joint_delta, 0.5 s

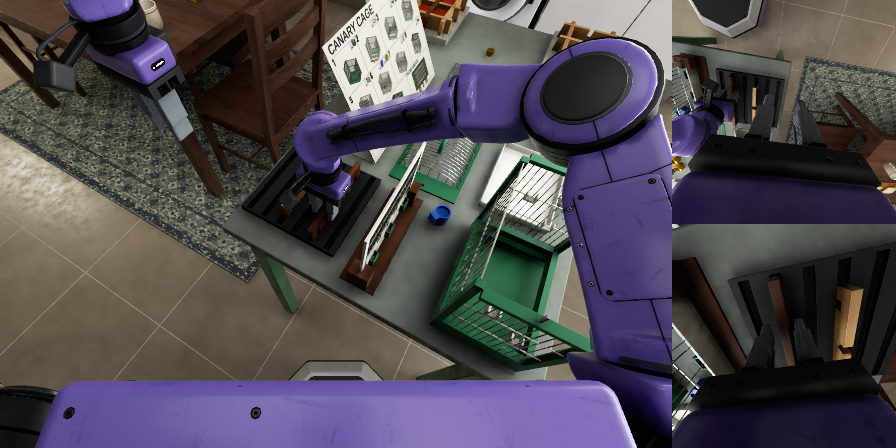R joints 112 0 49 84 -40 -65 114, 486 24 54, -1 0 -100, 51 86 0, 30. L joints 161 33 27 103 -11 -91 26, 470 239 309, 0 0 -100, 52 85 0, 30. Torso joints 713. Base. Head 0 60. Camera 117 0 631, 50 0 -87, 0 -100 0

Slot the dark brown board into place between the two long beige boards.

R485493492492487515498470 L500500500499501499500500 B500500500
